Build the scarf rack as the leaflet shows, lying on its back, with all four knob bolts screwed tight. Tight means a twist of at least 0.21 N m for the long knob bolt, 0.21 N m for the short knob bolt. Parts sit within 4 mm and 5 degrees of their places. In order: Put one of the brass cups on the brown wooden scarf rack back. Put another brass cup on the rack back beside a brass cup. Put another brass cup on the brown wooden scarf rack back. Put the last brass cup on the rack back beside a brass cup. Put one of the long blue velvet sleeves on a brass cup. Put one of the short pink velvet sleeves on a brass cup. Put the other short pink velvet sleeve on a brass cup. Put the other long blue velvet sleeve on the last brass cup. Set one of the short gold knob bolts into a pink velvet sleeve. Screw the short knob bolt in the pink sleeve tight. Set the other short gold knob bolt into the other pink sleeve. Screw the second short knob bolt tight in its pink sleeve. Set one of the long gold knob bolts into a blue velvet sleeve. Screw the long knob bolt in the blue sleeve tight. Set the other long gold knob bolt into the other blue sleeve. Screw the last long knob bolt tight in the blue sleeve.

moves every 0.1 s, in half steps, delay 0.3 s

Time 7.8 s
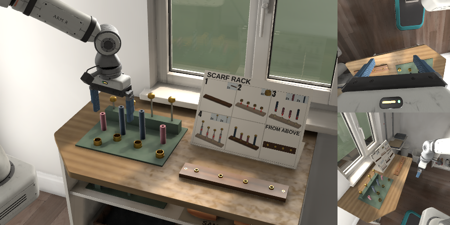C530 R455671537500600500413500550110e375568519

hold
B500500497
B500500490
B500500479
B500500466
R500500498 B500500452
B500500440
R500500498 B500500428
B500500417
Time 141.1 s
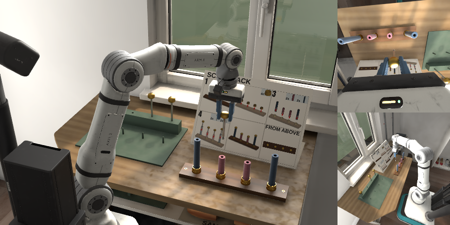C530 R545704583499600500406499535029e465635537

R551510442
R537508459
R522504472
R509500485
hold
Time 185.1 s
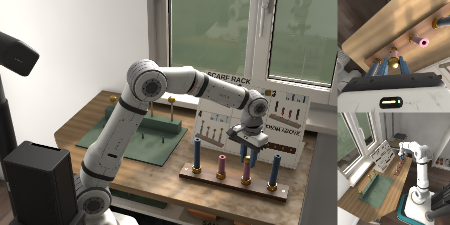C530 R562735563499600499448500585029e481642535

R500500500500580500500
R500500500500580500500
R500500500500580500500
R500500500500580500500
R500500500500580500500
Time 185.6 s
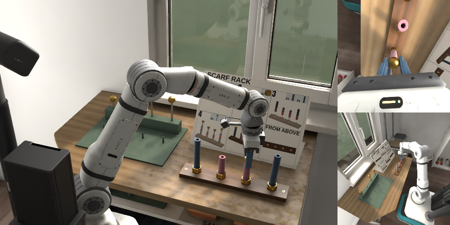C530 R562735563499600500520500598029e481642535

R500500500500580500500
R500500500500580500500
R500500500500580500500
R500500500500578500500
R500500500500578500500
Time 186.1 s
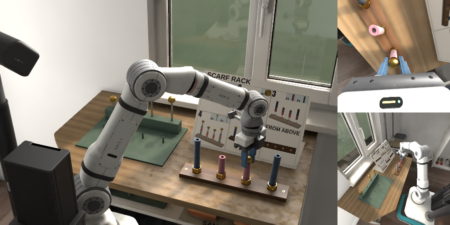C530 R562735563499600501581500558029e481642535

R500500500500580502500
R500500500500580502500
R500500500500580500500
R500500500498580500500
R500500500498580500500
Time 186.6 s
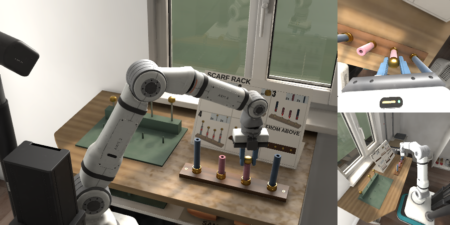C530 R562735563500600502600500495029e481642535

R500500500500564500500
R500500500500534500500
hold
hold
R500500500500500500516
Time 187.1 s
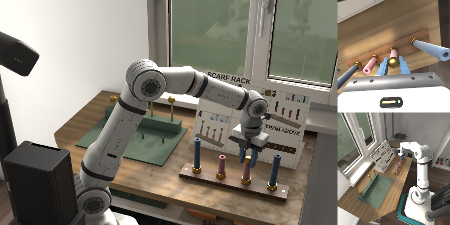C530 R562735562500600501575500434029e481641535

hold
hold
hold
hold
hold
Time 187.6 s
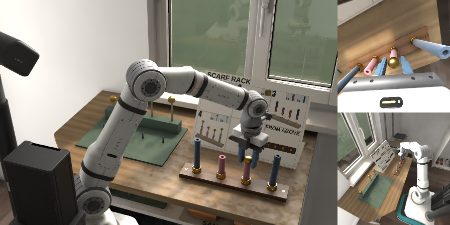C530 R562735562500600501575500434043e481641535

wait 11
R500500500500488500500
R500500500500464500500
R500500500500446500500
R500498500500438500500
R500498500500438500500
R500500500500438500500
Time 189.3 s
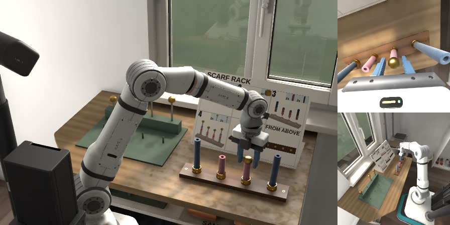C530 R562735563500600501588500453045e481642535

R500500500500438500500
R500500500500438500500
R500500500502438500500
R500500500502438500500
R500500500500440500500
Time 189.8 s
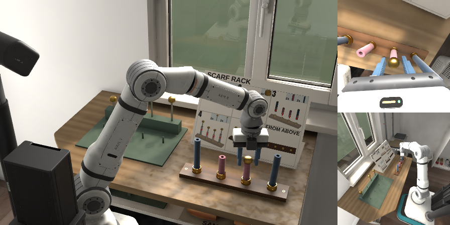C530 R562735563500600501600500510045e481642535

R498500500500440500500
R500500500500438500500
R500498498500438500500
R500498500500438500500
R500500500500438500500
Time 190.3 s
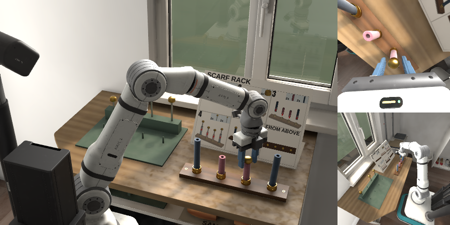C530 R562735563499600501578500562045e481642535

R500500500500438500500
R500500500500438500500
R500498500500438500500
R500500500500438500500
R500500500500438500500
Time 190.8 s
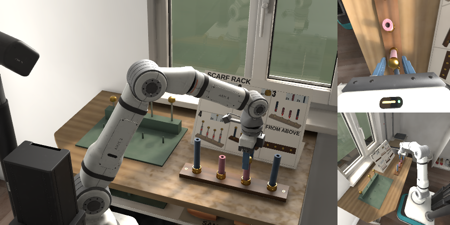C530 R562735563499600501536500593045e481642535

R500500500500440500500
R500500500500440500500
R500500500500438500500
R500500500500438500500
R498498498500438500500
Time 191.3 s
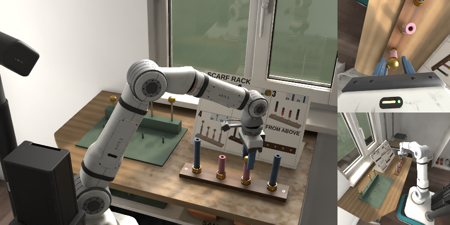C530 R562735563499600500474500596045e481642535

R498500498500438500500
R500500500500450500500
R502500500500474500500
hold
hold
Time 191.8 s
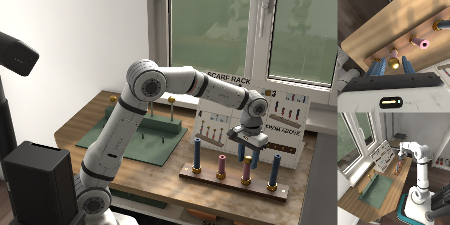C530 R562735563499600499427500568045e481642535

hold
R500500502
hold
hold
hold
R500498500500500500495
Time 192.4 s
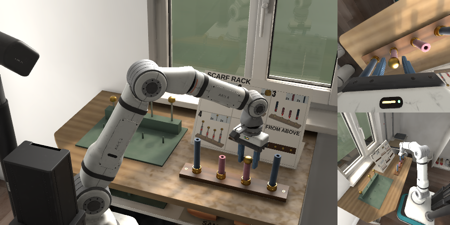C530 R562735563499600499425500566045e481642535

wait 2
R498500500500500500495
hold
R500500500500500500495
hold
R500500500500500500495
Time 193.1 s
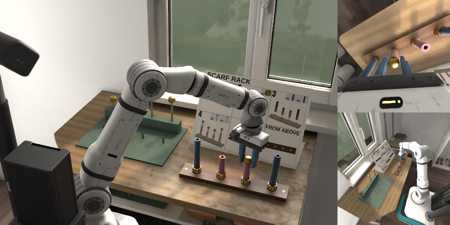C530 R562735563499600499425500566035e481642535

hold
R500500500500500500495
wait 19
R500500500500516500500
R500500500500546500500
R500500500500570500500
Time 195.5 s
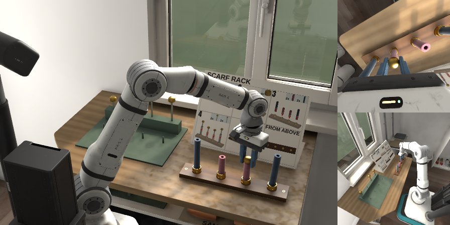C530 R562735563499600499425500566029e481642535

R500500500500580500500
R500500500500580500500
R500500500500580500500
R500500500500580500500
R500500500500580500500
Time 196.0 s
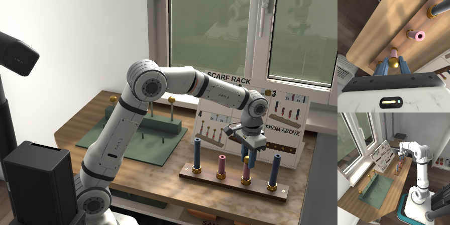C530 R562735563499600500468500595029e481642535

R500500500500580500500
R500500500500580500500
R500500500500580500500
R500500500500580500500
R500500500500580500500
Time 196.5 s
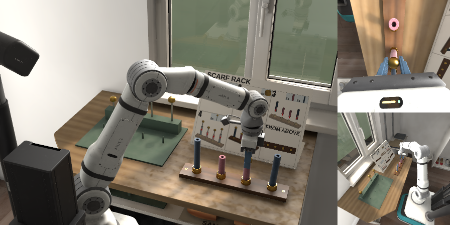C530 R562735563499600501541500591029e481642535

R500500500500578500500
R500500500500578500500
R500500500500580500500
R500500500500580500500
R500500500500580502500
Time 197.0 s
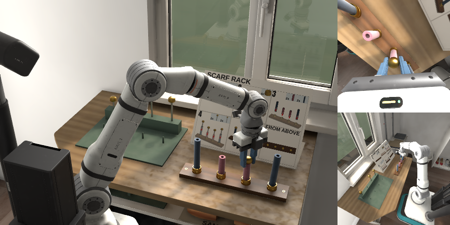C530 R563735563500600501592500539029e481642535

R500500500500580502500
R500500500500580500500
R500500500500580500500
R500500500500564500500
R500500500500534500500
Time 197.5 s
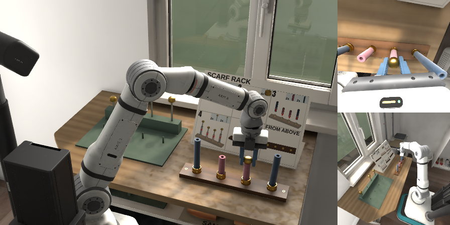C530 R562735562500600501596500473029e481642535

hold
hold
R500500500500500500516
hold
hold
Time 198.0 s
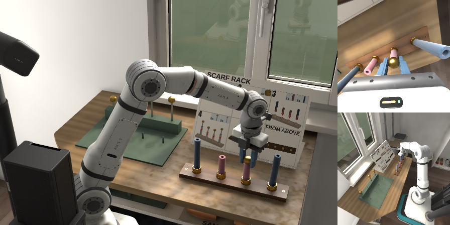C530 R562735562500600501575500434029e481641535

hold
hold
hold
hold
hold
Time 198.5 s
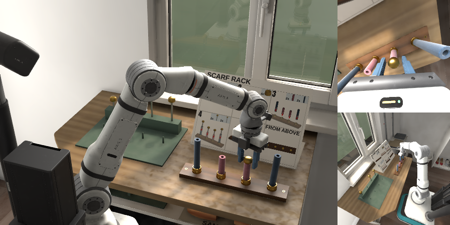C530 R562736562500600501575500434045e481641535

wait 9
R500500500500488500500
R500500500500464500500
R500500500500446500500
R500498500500438500500
R500498500500438500500
R500500500500438500500
R500500500500438500500
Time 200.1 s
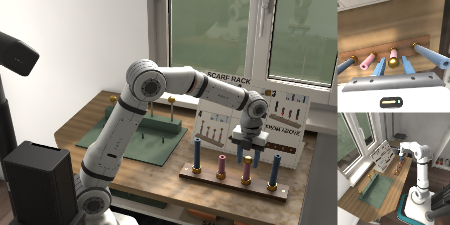C530 R562736563500600501591500458045e481642535

R500500500500438500500
R500500500502438500500
R500500500502438500500
R500498500500440500500
R500498500500440500500
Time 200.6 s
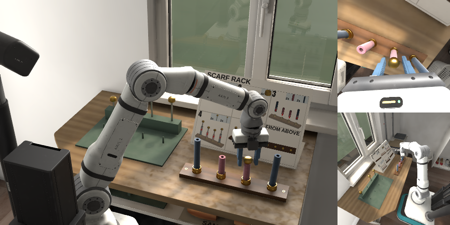C530 R562736563499600501599500515045e481642535

R500500500500438500500
R498500500500438500500
R498500500500438500500
R500500500500438500500
R500500500500438500500
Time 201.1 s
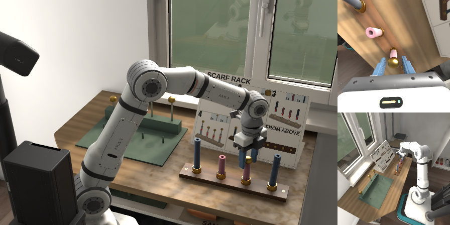C530 R562736563499600501574500567045e481642535

R500500500500438500500
R500498498500438500500
R500500500500438500500
R500500500500440500500
R500500500500440500500
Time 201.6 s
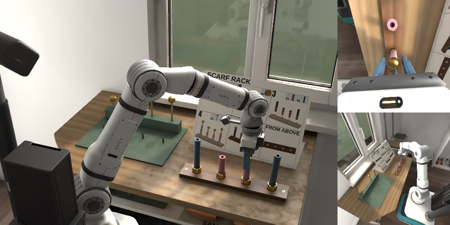C530 R562736563498600500525500597045e481642535

R500500500500438500500
R500500500500438500500
R500500500500438500500
R500498500500438500500
R500498500500438500500
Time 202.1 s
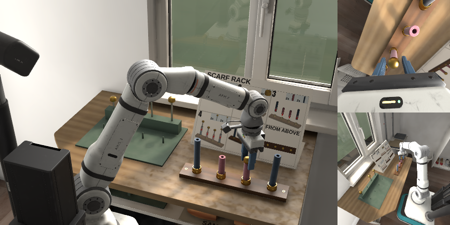C530 R562736563498600499468500595045e481642535

R500500500500450500500
R500500500500474500500
hold
hold
R500500498
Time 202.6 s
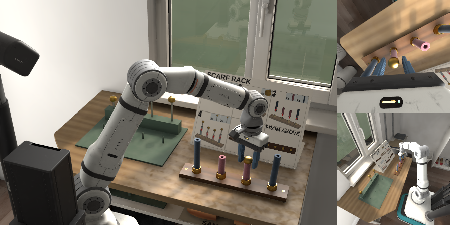C530 R562736563499600499425500566045e481642535

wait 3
R500500500500500500495
hold
hold
R500500500500500500495
hold
